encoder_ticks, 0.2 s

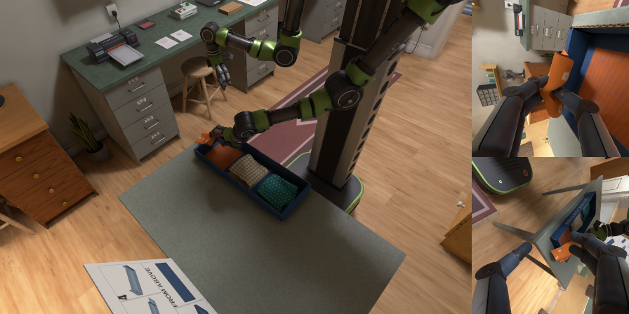R joints 60 -2 108 6 -111 -128, 303 -431 154, 25 70 -67, 23 63 74, 57, tips 0 -38 145, 12 37 146, -12 36 146. L joints -37 25 55 20 -63 -52, 521 -266 97, 12 -90 -42, -6 42 -91, 0, tips 0 8 147, 12 -7 147, -12 -7 148. Torso joints 754. Base. Camera 996 438 950, -41 -50 -77, -72 69 -7
2736,2030,3272,2120,788,587,57,0,-38,145,12,37,146,-12,36,146,1627,2329,2679,2273,1326,1458,0,0,8,147,12,-7,147,-12,-7,148,754,0,0,2048

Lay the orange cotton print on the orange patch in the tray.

2736,2029,3272,2120,788,587,57,0,-37,145,12,37,146,-12,37,146,1631,2327,2681,2264,1317,1459,0,0,-4,142,12,0,144,-12,4,144,754,0,0,2048
